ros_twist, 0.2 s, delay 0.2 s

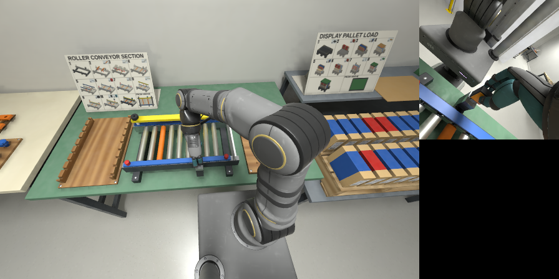R 269 176 968, 1 -2 -100, -100 3 -1, 13, tips 13 26 104, 20 51 106, 5 52 105. Base. Camera 11 154 1466, 57 -4 -82, -7 -100 0

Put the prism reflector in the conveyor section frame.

twist: {linear: {x: -0.001, y: 0.000, z: -0.023}, angular: {x: 0.00, y: 0.00, z: 0.00}}
gripper: {position: 0.000}
thumb: {thumb_x: 0.000, thumb_y: 0.000, thumb_z: 0.000}
index: {index_x: 0.000, index_y: 0.000, index_z: 0.000}
middle: {middle_x: 0.000, middle_y: 0.000, middle_z: 0.000}
cmd_vel: {linear: {x: 0.000, y: 0.000}, angular: {z: 0.00}}
